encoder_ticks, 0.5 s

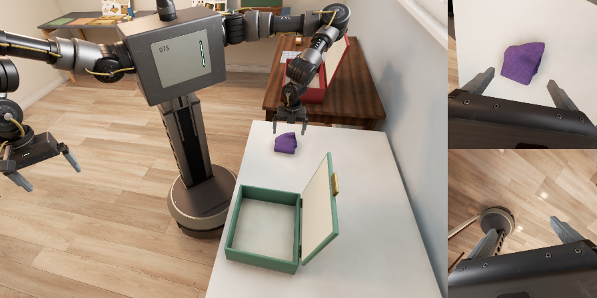R joints -14 124 13 117 -70 27 130, 382 -505 1128, 0 0 -100, 0 -100 0, 110. L joints 98 49 -122 127 -66 -11 124, 395 326 895, 1 0 -100, 63 77 0, 110. Torso joints 774. Base. Camera 970 -265 1581, -65 30 -70, 49 87 -8
1886,3455,2195,3383,1247,2353,3529,110,3160,2608,660,3489,1302,1918,3461,110,774,0,0,2048

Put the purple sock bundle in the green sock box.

1887,3455,2195,3383,1246,2353,3528,110,3048,2599,650,3420,1364,1840,3380,110,774,0,0,2048
